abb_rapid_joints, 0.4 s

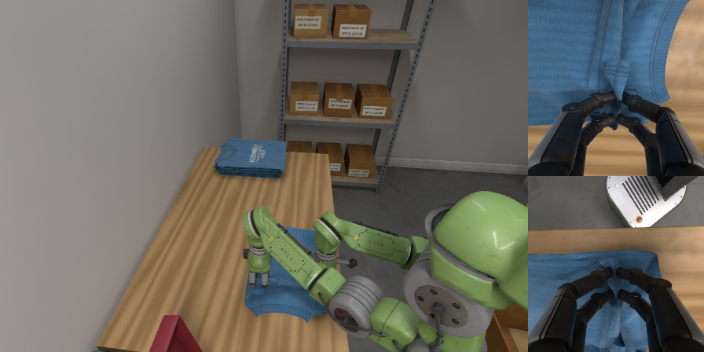R joints -50 -3 63 45 131 133 39, 380 156 44, 0 0 -100, -79 61 0, 0, tips 19 -9 145, 18 7 143, -18 8 144, -18 -9 144. L joints 14 -15 77 42 47 -130 -5, 493 305 43, 0 0 -100, -79 61 0, 0, tips 18 10 145, 18 -5 144, -18 -7 144, -18 8 144. Torso joints 685. Base. Camera -2 581 868, 69 -41 -59, -51 -86 0
T_ROB_R: MoveAbsJ [-49.9,-2.5,62.8,44.9,131.2,132.5,38.6], vmax, fine, tool0;
T_ROB_R: g_MoveTo 0.3;
T_ROB_R: Set_thumb [18.9,-9.5,144.7];
T_ROB_R: Set_index [18.4,6.8,143.4];
T_ROB_R: Set_middle [-18.4,8.2,144.3];
T_ROB_R: Set_ring [-18.4,-8.9,144.3];
T_ROB_L: MoveAbsJ [14.5,-15.3,76.7,41.9,46.9,-130.0,-5.0], vmax, fine, tool0;
T_ROB_L: g_MoveTo 0.0;
T_ROB_L: Set_thumb [18.3,10.1,144.5];
T_ROB_L: Set_index [18.4,-5.3,143.5];
T_ROB_L: Set_middle [-18.4,-7.1,144.1];
T_ROB_L: Set_ring [-18.4,8.1,144.3];
Set_torso [685.2];
Set_base [0.0,0.0,0.0];

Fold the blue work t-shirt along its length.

T_ROB_R: MoveAbsJ [-50.2,-2.6,61.7,45.7,132.8,131.7,39.8], vmax, fine, tool0;
T_ROB_R: g_MoveTo 0.0;
T_ROB_R: Set_thumb [18.9,5.5,136.7];
T_ROB_R: Set_index [18.4,-14.2,132.4];
T_ROB_R: Set_middle [-18.4,-13.8,132.3];
T_ROB_R: Set_ring [-18.4,13.0,132.4];
T_ROB_L: MoveAbsJ [15.0,-15.8,76.5,42.2,46.5,-130.0,-5.6], vmax, fine, tool0;
T_ROB_L: Set_thumb [18.3,-4.9,137.5];
T_ROB_L: Set_index [18.4,14.7,132.6];
T_ROB_L: Set_middle [-18.4,13.8,132.1];
T_ROB_L: Set_ring [-18.4,-13.8,132.3];
